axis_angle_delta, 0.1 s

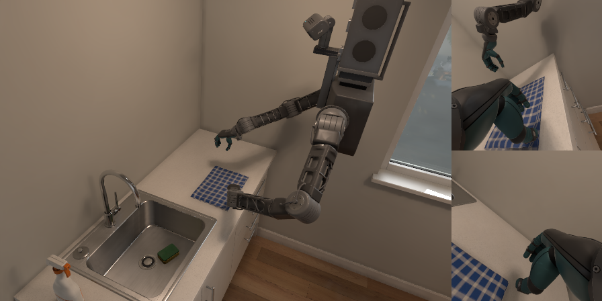R 585 -4 1106, 13 -8 -99, 99 0 13, 44, tips 15 18 124, 21 76 125, 4 76 125, -12 77 122. L 396 250 988, 15 -29 -95, -37 87 -32, 43, tips 15 -18 124, 21 -76 126, 4 -76 126, -13 -77 121. Base. Camera 34 1363 2060, 30 -78 -55, -91 -40 6

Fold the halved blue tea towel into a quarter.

right position: -1.9 0.3 1.7; rotation: -0.38 -0.92 0.00 1.1; gripper: 4.4; thumb: 0.0 0.0 0.0; index: 0.0 0.0 0.0; middle: 0.0 -0.1 0.0; ring: -0.1 -0.1 -0.1
left position: -2.7 -0.9 -0.2; rotation: -0.84 -0.35 0.40 8.6; gripper: 4.4; thumb: 0.0 0.0 0.0; index: 0.0 0.0 0.0; middle: 0.0 0.0 0.0; ring: 0.0 0.0 0.0
base: 0.0 0.0 0.0
